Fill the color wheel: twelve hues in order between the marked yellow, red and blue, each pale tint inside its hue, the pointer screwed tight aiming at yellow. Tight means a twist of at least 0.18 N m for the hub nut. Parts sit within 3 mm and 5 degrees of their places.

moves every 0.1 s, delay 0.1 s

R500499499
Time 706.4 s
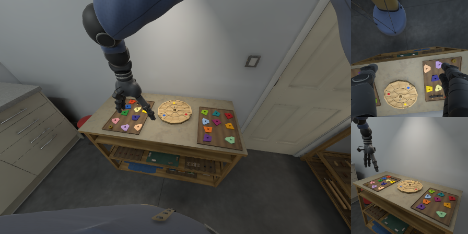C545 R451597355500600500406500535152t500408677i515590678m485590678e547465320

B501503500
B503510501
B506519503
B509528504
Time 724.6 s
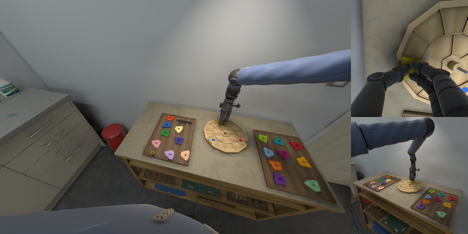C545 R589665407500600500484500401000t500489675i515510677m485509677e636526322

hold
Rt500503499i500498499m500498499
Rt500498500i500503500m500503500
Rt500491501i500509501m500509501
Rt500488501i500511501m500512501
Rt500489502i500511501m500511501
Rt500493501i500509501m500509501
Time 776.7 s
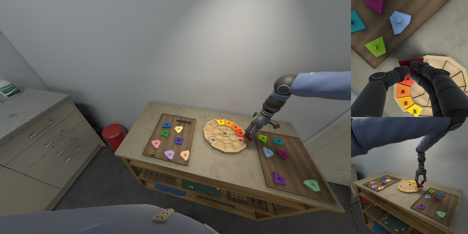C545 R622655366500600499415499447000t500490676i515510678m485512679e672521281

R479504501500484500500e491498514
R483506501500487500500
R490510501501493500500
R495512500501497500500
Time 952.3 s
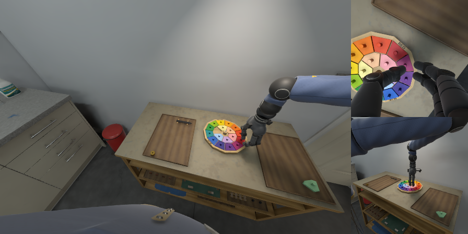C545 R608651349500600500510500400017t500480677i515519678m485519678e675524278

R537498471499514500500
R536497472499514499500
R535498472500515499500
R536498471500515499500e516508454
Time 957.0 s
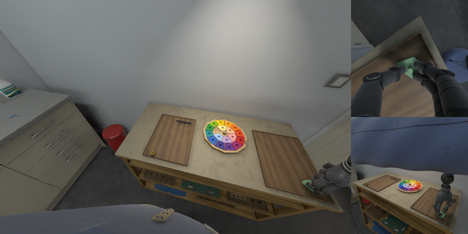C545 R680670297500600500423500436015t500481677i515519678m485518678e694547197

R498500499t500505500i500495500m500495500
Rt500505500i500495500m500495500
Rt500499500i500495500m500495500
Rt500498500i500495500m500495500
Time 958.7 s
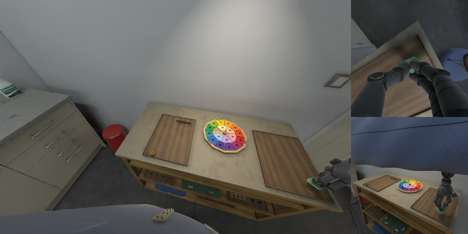C545 R679659298500600500424500435000t500489676i515510678m485510678e693546195

R476480520500494500500e501486523
R471485523500493500500e501484528
R468488526500492500500e500485534
R465491528500491501500
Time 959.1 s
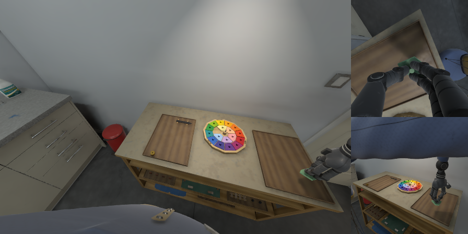C545 R669651307500600500430500429000t500489676i515510678m485510678e694540204

R463494530500491501500
R462497531500491500500
R462499531500491500500e495488546
R462499531500491501500e493489545
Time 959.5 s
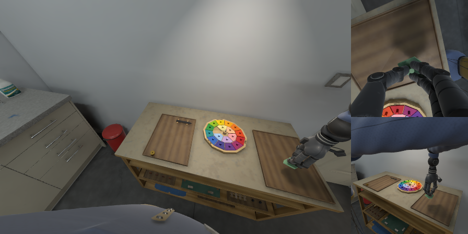C545 R653649320500600499441500420000t500489676i515510678m485510678e693534223

R463498531501491501500e491491543
R464498531501490500500
R464498531501490500500
R463498531500491501500
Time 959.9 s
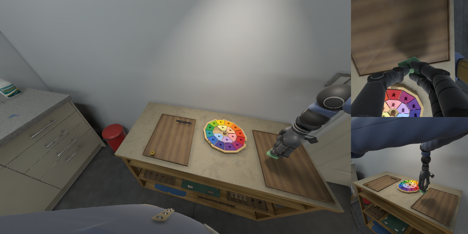C545 R635649336500600499455500411000t500489676i515510678m485510678e687528249

R463498531500491501500e485494543
R463498531501491500500e483494543
R461499531501491500500e482497542
R461499531501491501500e480499541
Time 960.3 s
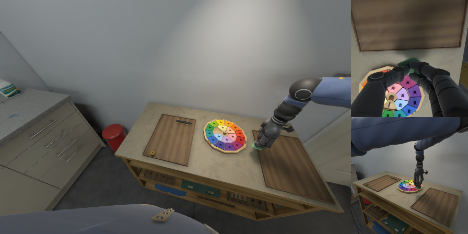C545 R622649348500600499465499406000t500489676i515510678m485510678e682526264

R463499530500490501500e479499539
R465498529500490500500e479499538
R464498530501491500500e477500538
R463498531501491500500e476500537
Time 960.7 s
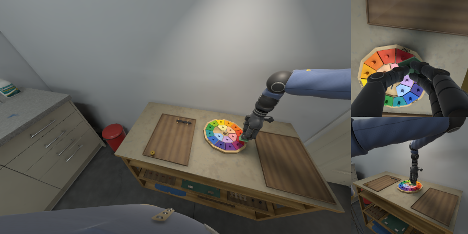C545 R606649361500600499480499402000t500489676i515510678m485510678e672524283

R462500530501491500500e474501537
R462500530501491500500e473502535
R463503530500491500500e472504534
R466506529500492500500e472506533
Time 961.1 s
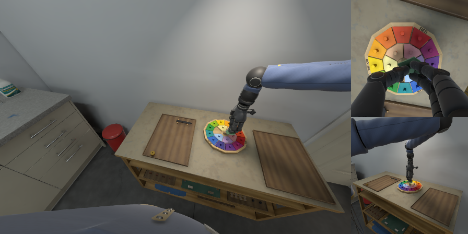C545 R588650376500600499495499400000t500489676i515510678m485510678e656523303

R468508527501492501500e474507530
R473511522501493501500
R482516514501496500500
R490518507501498500500
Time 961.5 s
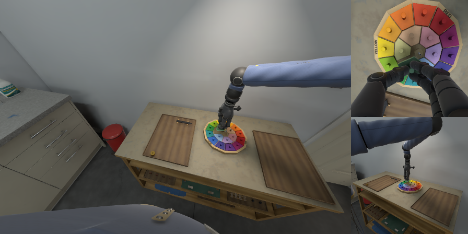C545 R578655385499600498504499400000t500489676i515510678m485510678e648526313

R496516502
R499512500
R500508499
R500503500
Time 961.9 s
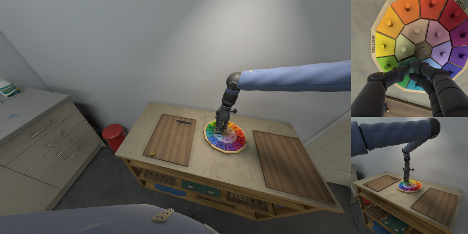C545 R577663387499600499505499400000t500489676i515510678m485510678e646532316

R499500500
R499499499
hold
hold
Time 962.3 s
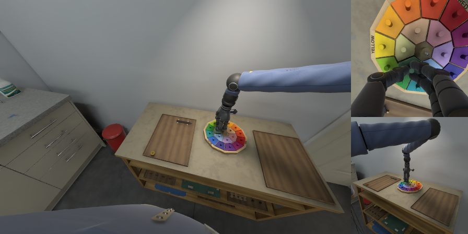C545 R577663387499600499505499400000t500489676i515510678m485510678e646532316

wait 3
R498499499
R498500499500501500500
R499500499500502500500
R499501500500502500500
R499502500
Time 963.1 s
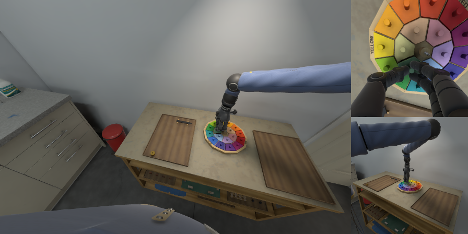C545 R577663387499600499503499400000t500489676i515510678m485510678e646533316

R499502500
R499502499
R498503499
R499503499
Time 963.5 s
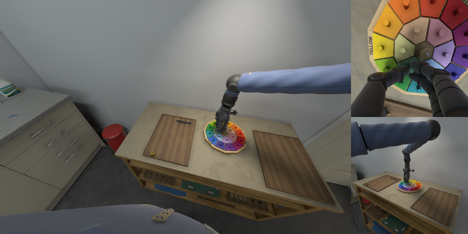C545 R577665387499600499503499400000t500489676i515510678m485510678e646533316

R499502500
hold
hold
hold
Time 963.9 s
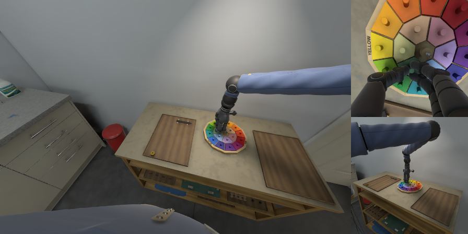C545 R577666387499600499503499400000t500489676i515510678m485510678e646534316

R499499499
R499500499
hold
R499500499
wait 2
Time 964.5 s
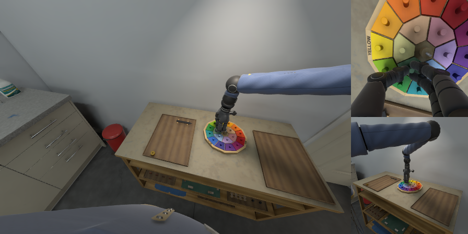C545 R577666387499600499503499400000t500489676i515510678m485510678e646534316

R499499499
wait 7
Rm500498499
Rt500501499i500500499m500500499
Rt500496500i500505500m500505500
Rt500492501i500508501m500509501
Rt500491501i500508501m500509501
Rt500492501i500508501
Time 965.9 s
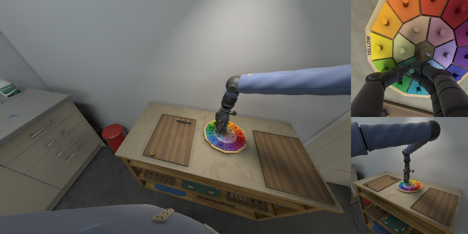C545 R577666387499600499503499400008t500484676i515515678m485516678e646534316

Rt500494501
Ri500505500
Rt500497501
R499497500i500502500
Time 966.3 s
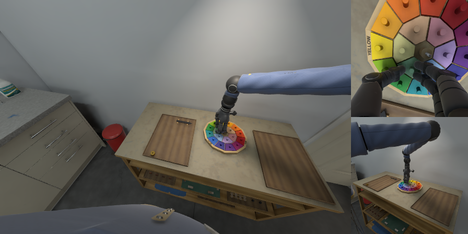C545 R577666387499600499503499400019t500479676i515521678m485519678e646534316

R499495499t500501500i500499500m500498500
R498490499t500505498i500495499m500496499
R498485499t500506498
R498480500t500500501i500499500m500501500
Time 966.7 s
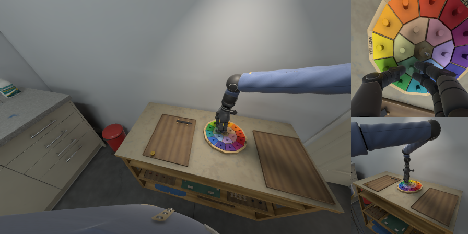C545 R577663386499600499503499400015t500481676i515519678m485517678e646533316

R496477501t500498501
R490476504500502499500i500501501
R482478507500503499500
R471485510500504500500
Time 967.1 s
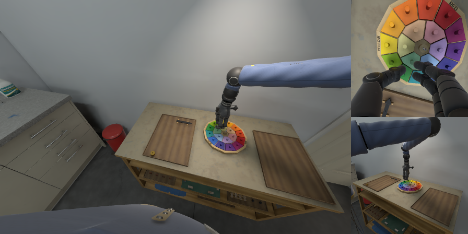C545 R574654388500600500501500400016t500480677i515519678m485518678e645528316

R463491513500505500500e473499521
R458497514500505499500e468501525
R456499515500505499500e466505525
R455499515500506500500e467508523
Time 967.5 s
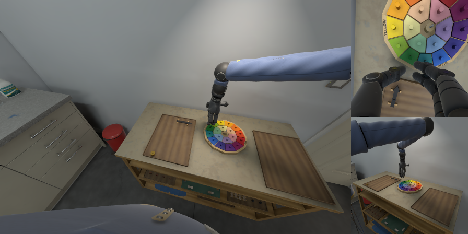C545 R558652394500600499494499400017t500480677i515519678m485519678e634527324

R454499514500506500500e466508522
R455498515501506500500e464506522
R455499515501506500500
R455499516500505500500e459500519
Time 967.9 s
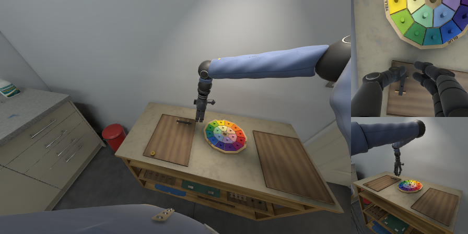C545 R539652400500600499485499401017t500480677i515519678m485519678e619529333

R457501516500505500500e454493518
R461501515501505500500e460497515
R467502512501505500500e469505512
R476506508501504500500
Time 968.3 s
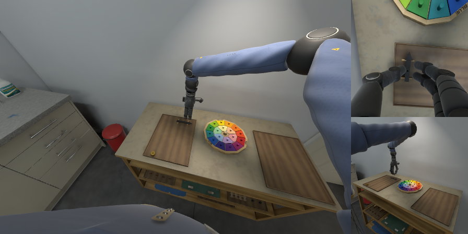C545 R521653408500600499476499403017t500480677i515519678m485519678e598528342

R483506506
R489505503501501500500
R494503501
R498502499
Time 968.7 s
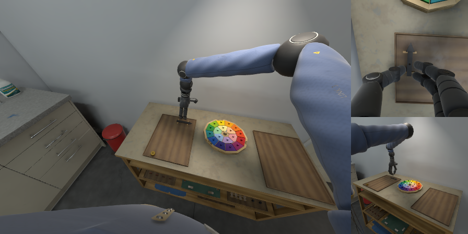C545 R516655410500600500474500403017t500480677i515519678m485519678e593530344

hold
hold
hold
Rt500497501i500502501m500503501
Rt500485505i500517505m500517505
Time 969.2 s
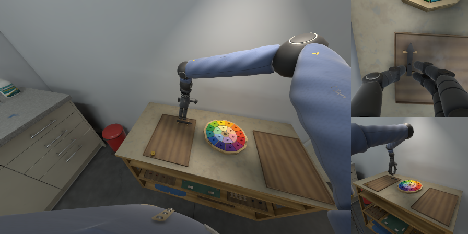C545 R516656410500600500474500403017t500480677i515519678m485519678e593531344

Rt500459507i500532506m500535507
Rt500441502i500551503m500558501
Rt500451497i500547498m500547498
Rt500469494m500535494
